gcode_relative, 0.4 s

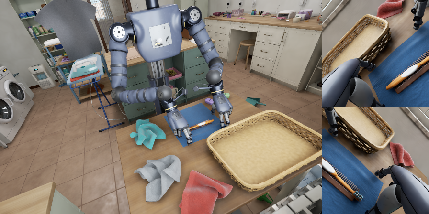R 541 -104 23, -3 -1 -100, 99 14 -3, 96, tips 15 -12 123, 24 105 125, 6 106 125, -10 40 66, -22 39 60. L 541 103 22, -4 1 -100, -99 13 4, 96, tips 15 12 123, 24 -106 124, 6 -106 126, -10 -40 66, -22 -39 60. Base. Camera 1017 -300 584, -78 19 -59, 34 93 -15

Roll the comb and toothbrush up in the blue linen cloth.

T1 G91 G1 X-0.3 Y0.8 Z-6.6
T2 G91 G1 X0.4 Y-0.3 Z-7.0
